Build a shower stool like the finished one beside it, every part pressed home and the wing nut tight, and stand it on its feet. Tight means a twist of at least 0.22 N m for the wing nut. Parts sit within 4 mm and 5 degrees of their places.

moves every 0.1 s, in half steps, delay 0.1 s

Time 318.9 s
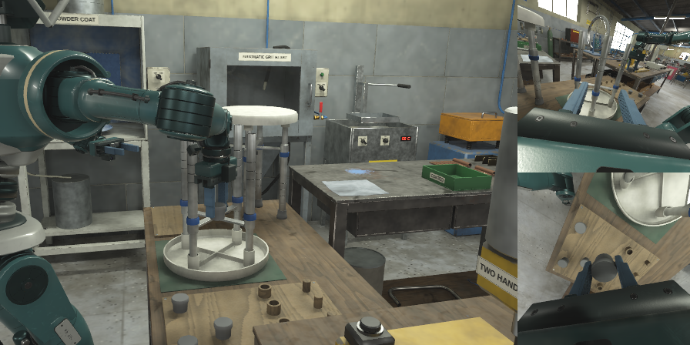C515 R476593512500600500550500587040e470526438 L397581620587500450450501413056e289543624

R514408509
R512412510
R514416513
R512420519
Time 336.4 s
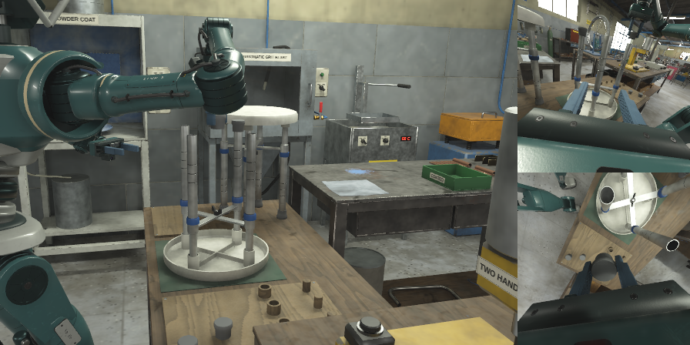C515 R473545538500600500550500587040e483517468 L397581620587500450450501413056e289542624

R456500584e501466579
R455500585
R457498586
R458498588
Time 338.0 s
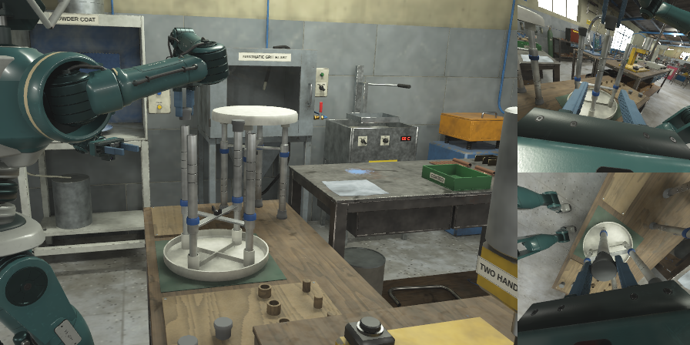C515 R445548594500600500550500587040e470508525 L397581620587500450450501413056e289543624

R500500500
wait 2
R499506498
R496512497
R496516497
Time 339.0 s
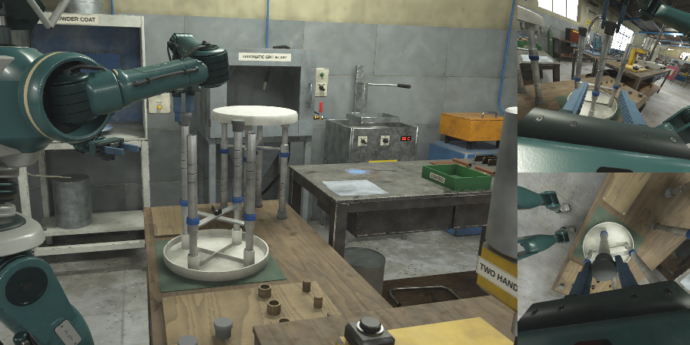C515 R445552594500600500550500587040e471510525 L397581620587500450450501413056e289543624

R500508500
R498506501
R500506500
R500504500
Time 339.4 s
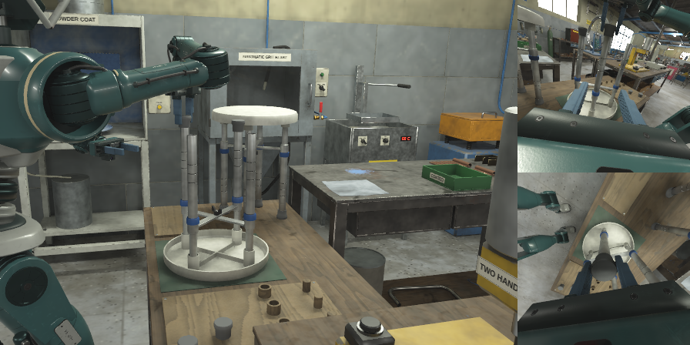C515 R445554594500600500550500587040e471511525 L397581620587500450450501413056e289543624

R500504500
hold
hold
hold
R500504500
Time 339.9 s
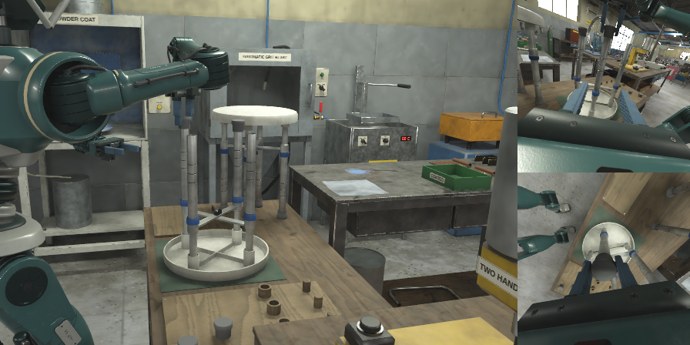C515 R445555594500600500550500587040e471511525 L397581620587500450450501413056e289543624

R500508500
R500508500
R500508500
R500508500
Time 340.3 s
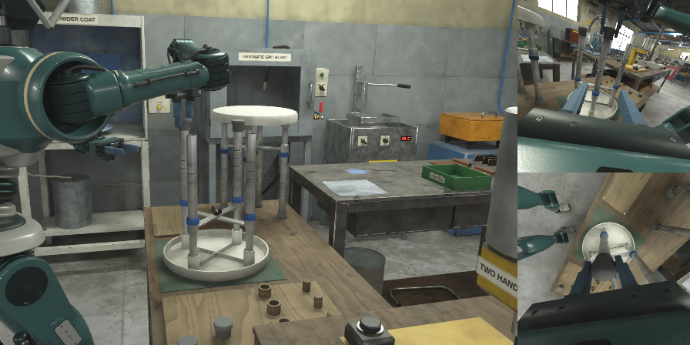C515 R445556594500600500550500587040e472512525 L397581620587500450450501413056e289543624

R500508500
R499508498
R499508498
R500510500
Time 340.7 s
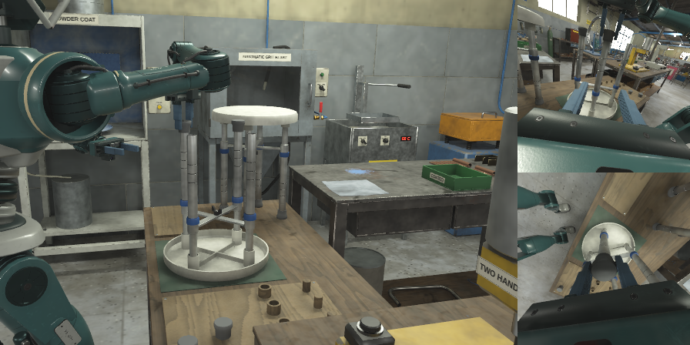C515 R445558594500600500550500587040e472513525 L397581620587500450450501413056e289543624

R500512500
R500516500
R499518498
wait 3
R500512500
R500506500
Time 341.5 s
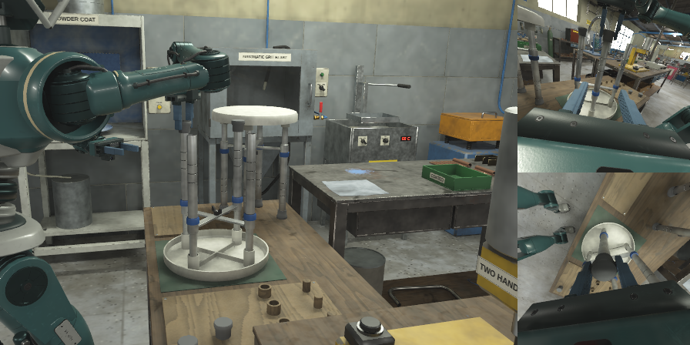C515 R445558594500600500550500587040e472513525 L397581620587500450450501413056e289543624

R499500498
R499494498
R500492500
R500488500
hold
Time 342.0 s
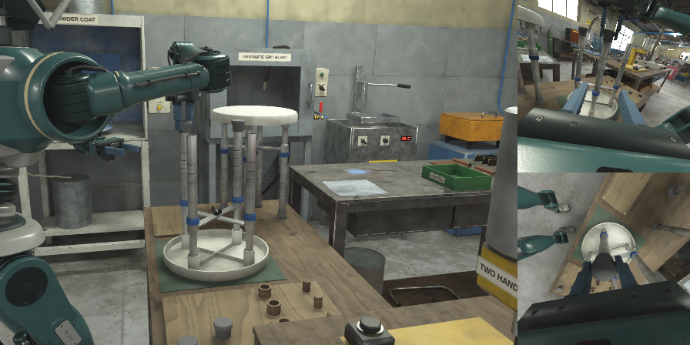C515 R445558594500600500550500587040e472513524 L397581620587500450450501413056e289543624

hold
hold
R497494499
R497498499
R499500498
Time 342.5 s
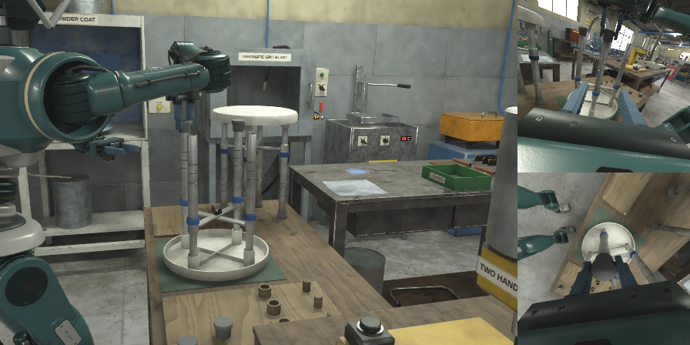C515 R445558594500600500549500587040e472513524 L397581620587500450450501413056e289543624

R500502500
hold
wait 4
R501504497
hold
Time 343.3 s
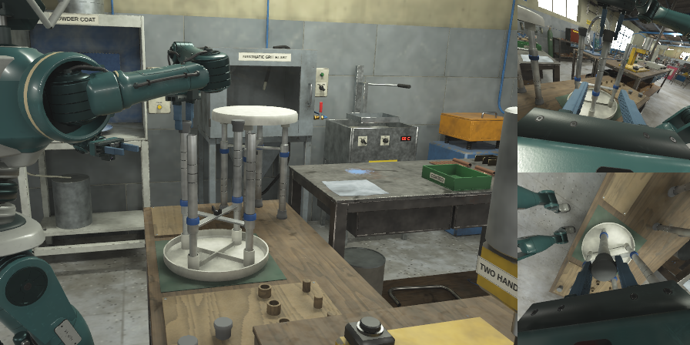C515 R445558594500600500549500587040e472513525 L397581620587500450450501413056e289543624

R500504500
hold
hold
R500504500500502500522
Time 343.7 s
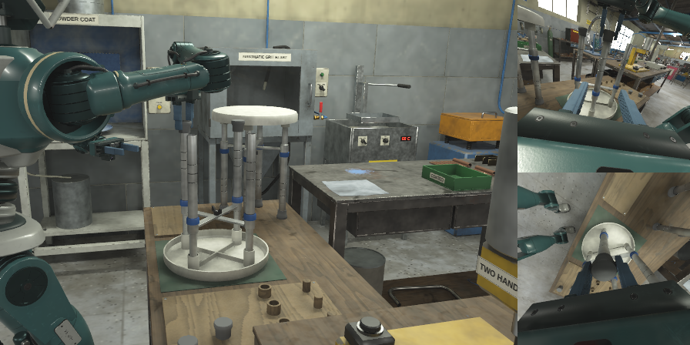C515 R445558594500600500549500587040e472513525 L397581620587500450450501413056e289543624

hold
hold
hold
hold
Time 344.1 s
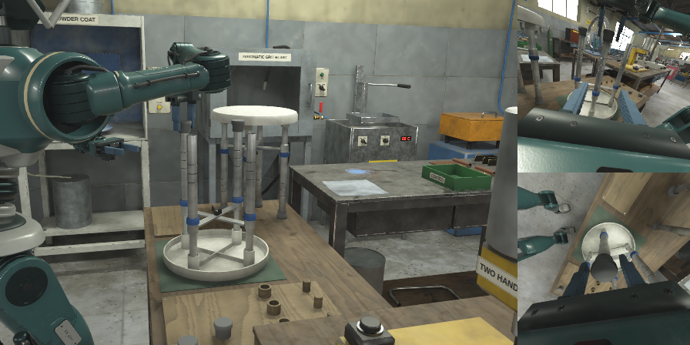C515 R445558594500600500550500587059e472513524 L397581620587500450450501413056e289543624

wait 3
R502498499
R502486499
R500472500
R500454500
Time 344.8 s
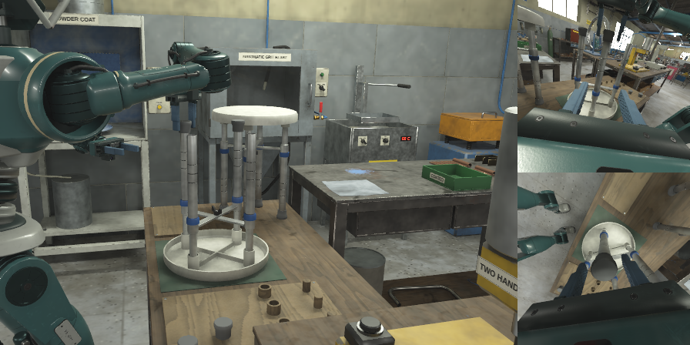C515 R445557594500600500550500586062e472513524 L397581620587500450450501413056e289543624

R503444496
R511446478e503468480
R520458456
R532478433
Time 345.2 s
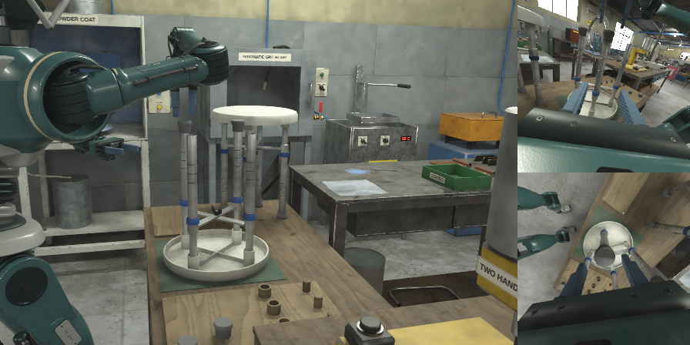C515 R446547592500600500550500586062e472507523 L397581620587500450450501413056e289543624

R539496420
R543504414
R541504415
R542504412
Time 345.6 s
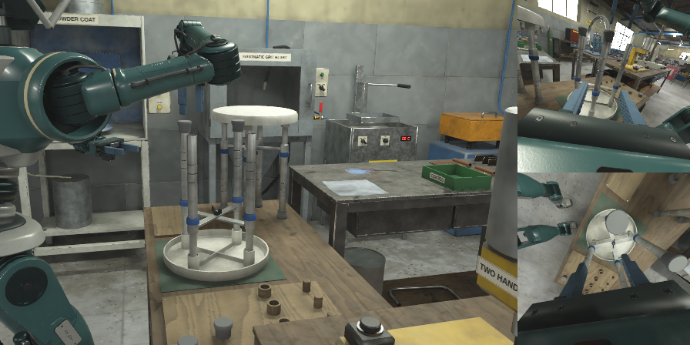C515 R454544576500600501550499586062e479508507 L397581620587500450450501413056e289543624

R542504412
R543502414
R543500414
R543500414
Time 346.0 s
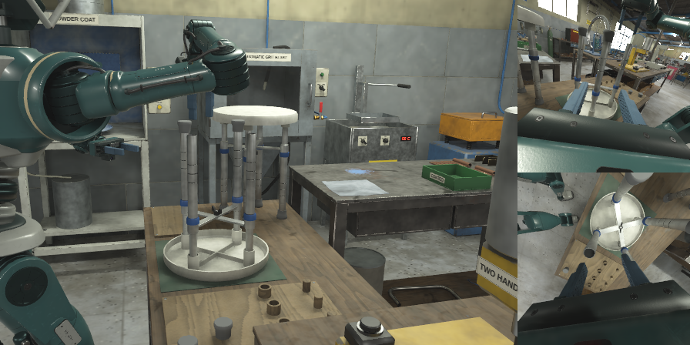C515 R463545558500600501550499586062e483511488 L397581620587500450450501413056e289543624

R541500415e494512412
R539506416
R536510418
R533518421
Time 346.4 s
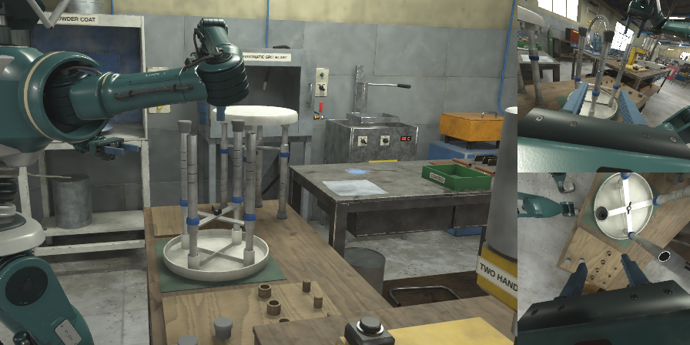C515 R472545539500600501550499586062e483515468 L397581620587500450450501413056e289543624

R533524426
R529532430
R524538435
R519544438
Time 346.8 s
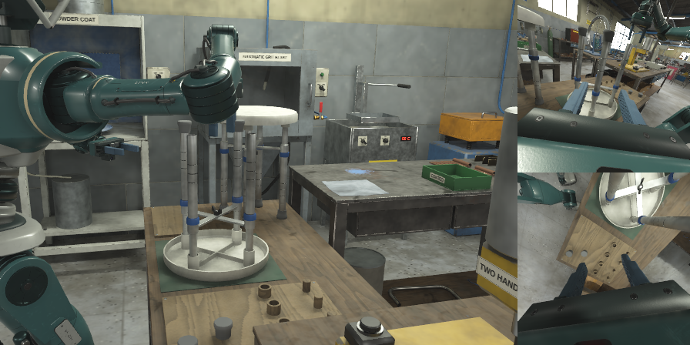C515 R479550523500600500550500587062e478521452 L397581620587500450450501413056e289543624

R517550439
R515558442
R509564448
R505572454
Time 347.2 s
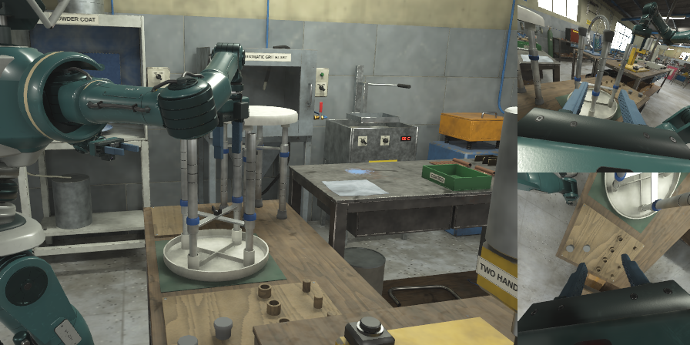C515 R483561510500600500550500586062e470525438 L397581620587500450450501413056e289543624

R503580455
R503584458e462510462
R499586460
R499586460
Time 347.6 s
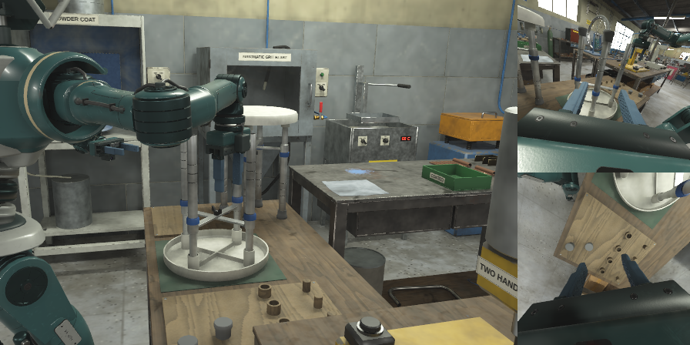C515 R484578500500600500550500586062e462527428 L397581620587500450450501413056e289543624

R498586458e471500475 Le502500499
R495584457
R494582458
R494584458
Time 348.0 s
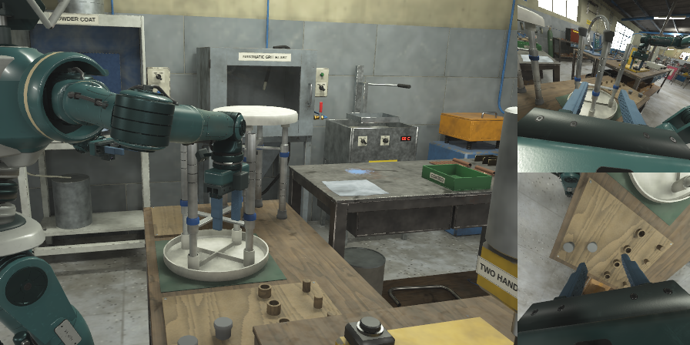C515 R483597491500600500550500587062e455527423 L397581620587500450450501413056e289543623

R496584459e492500493 Le500498500
R499586460
R501586463
R499590469
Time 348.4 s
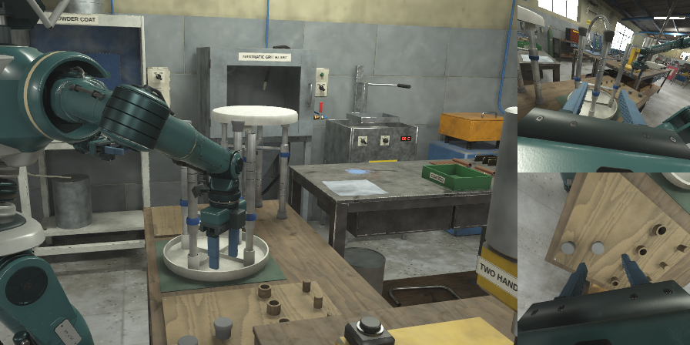C515 R483615483500600500550500586062e454526422 L397581620587500450450501413056e289543623

R499590473
R500590482e554498546
R501590488
R498580496
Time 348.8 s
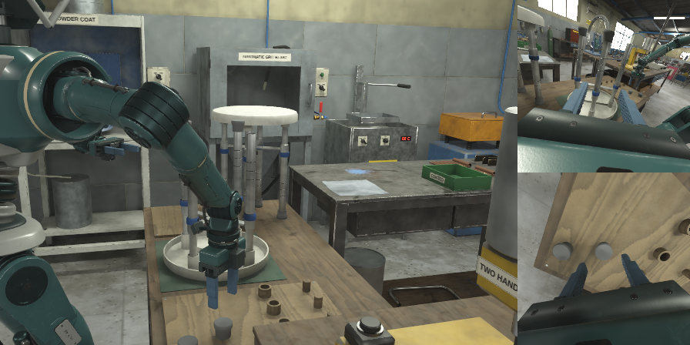C515 R483635477500600500550500586062e462526428 L397581620587500450450501413056e289543623

R499566498
R498548501
R500534500e514518522
R500518500
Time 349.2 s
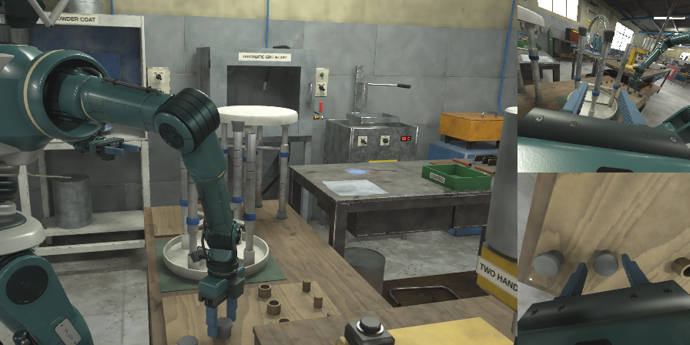C515 R482650476500600500550500586062e471530440 L397581620587500450450501413056e289543623

hold
hold
hold
hold
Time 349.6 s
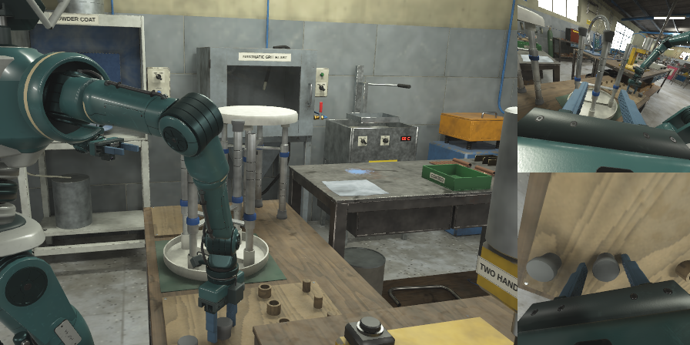C515 R482652476500600500550500586062e472531441 L397581620587500450450501413056e289543623

hold
hold
R501498502
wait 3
R501500502500500500460
R502500504500500500460
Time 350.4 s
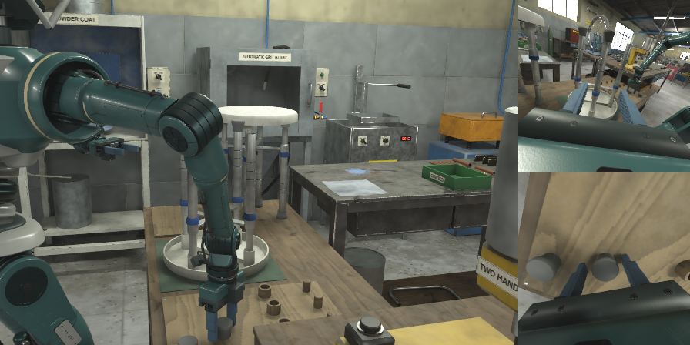C515 R482652476500600500550500586062e472531441 L397581620587500450450501413056e289543623

R502500504500500500460
R501500502500500500460
R500500500500500500460
hold
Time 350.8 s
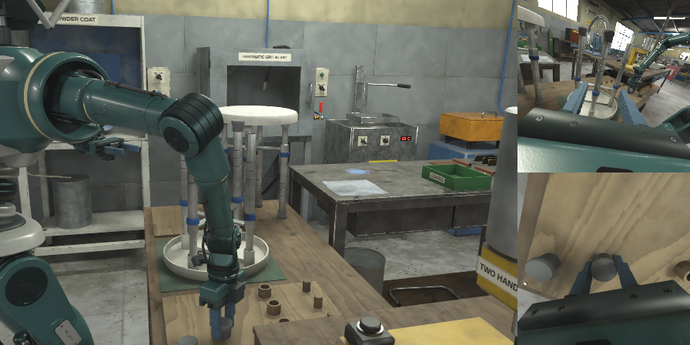C515 R483652477500600500550500586040e472531441 L397581620587500450450501413056e289543623

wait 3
R500486500
R500472500
R500456500
R502442499
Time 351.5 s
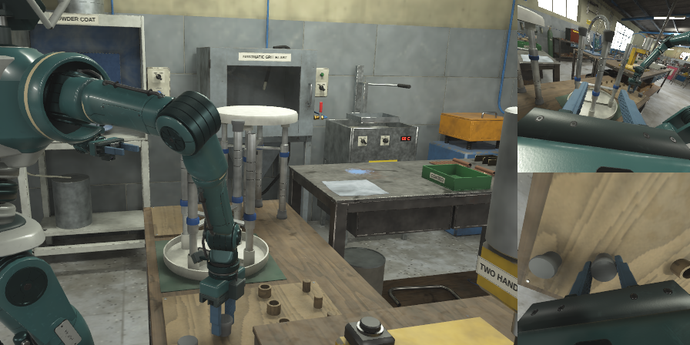C515 R483649477500600500550500586040e470530439 L397581620587500450450501413056e289543623

R500426500e460472455 Le500500500
R500412504
R499408512
R501410522
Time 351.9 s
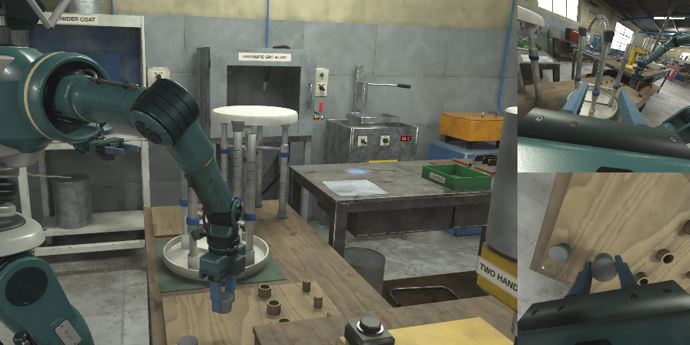C515 R483633477500600500550500586040e462525429 L397581620587500450450501413056e289543623

R499414528
R500414534e480498483
R500416538
R499416541
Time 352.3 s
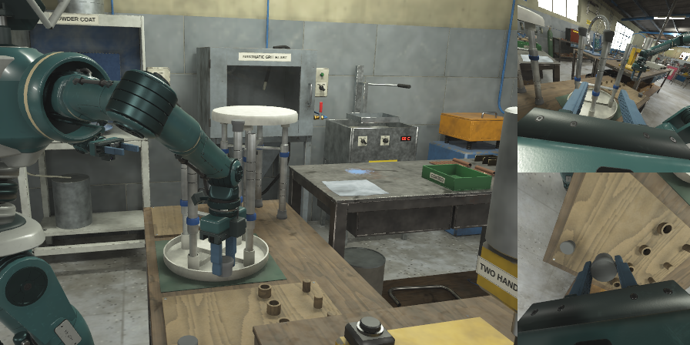C515 R483614483500600500550500586040e455522423 L397581620587500450450501413056e289543623

R499416541
R502416542
R503418544
R503418544e524514519
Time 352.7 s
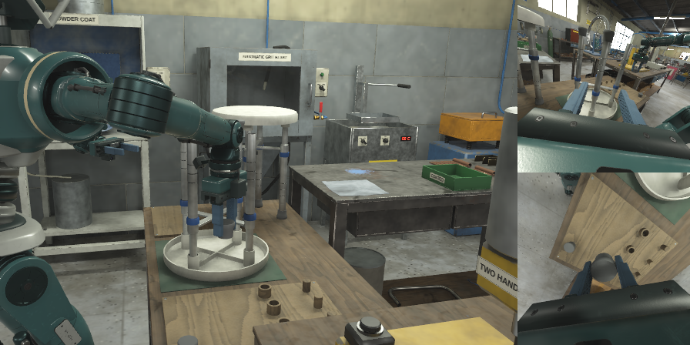C515 R483596491500600500550500586040e456522423 L397581620587500450450501413056e289543623

R502416542
R504414541
R503416539
R502418542
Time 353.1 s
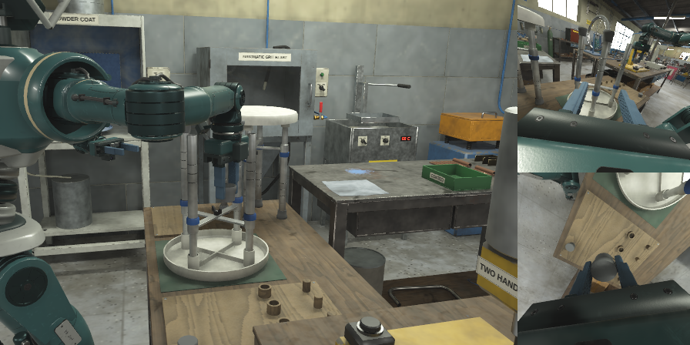C515 R483578500500600500550500586040e461524428 L397581620587500450450501413056e289543623

R503420544
R505422547
R508430553
R508440557
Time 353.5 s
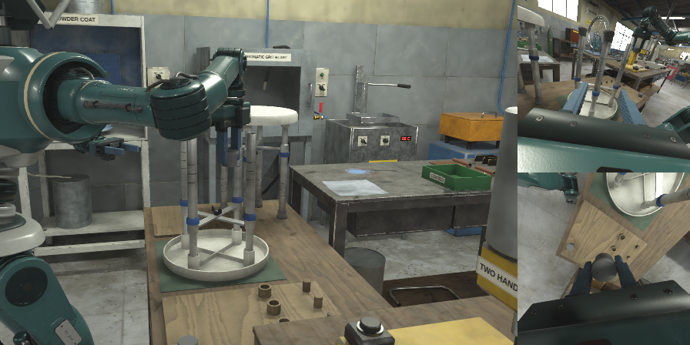C515 R484560509500600500550500586040e470525438 L397581620587500450450501413056e289543623

R509450561e537486571
R511456564
R514464569
R517474575
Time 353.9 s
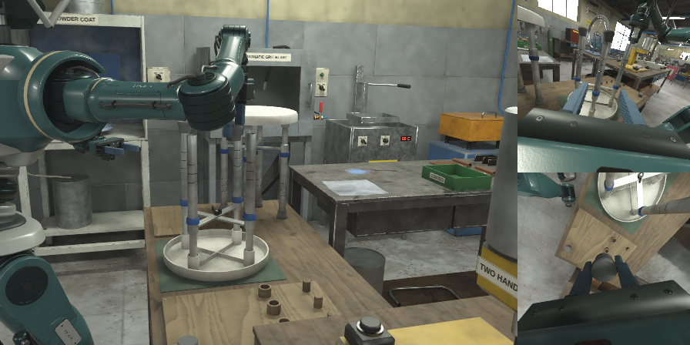C515 R486548522500600500550500586040e478522453 L397581620587500450450501413056e289543623

R520482580e522482579
R519490583e514472574
R519494587e510466574
R522496593e505462579
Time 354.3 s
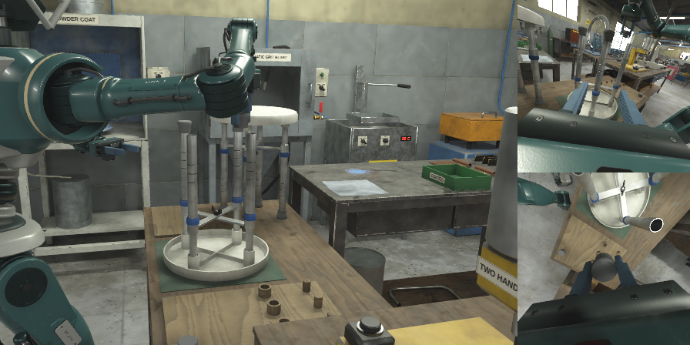C515 R489544539499600500550501586040e483518470 L397581620587500450450501413056e289544623

R523498594
R521500591
R517508570
R513516550
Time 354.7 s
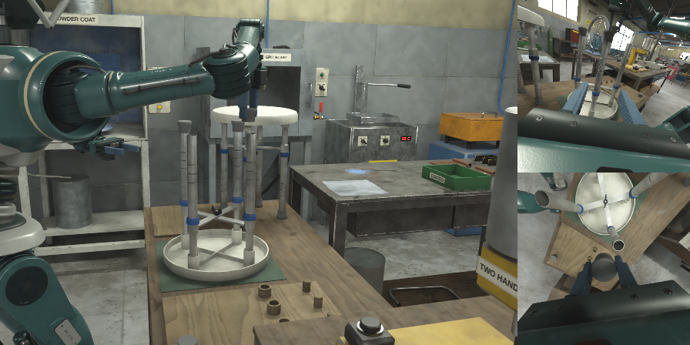C515 R494543559500600499550501586040e484512488 L397581620587500450450501413056e289543623

R508522528
R503524510
R501518502
hold
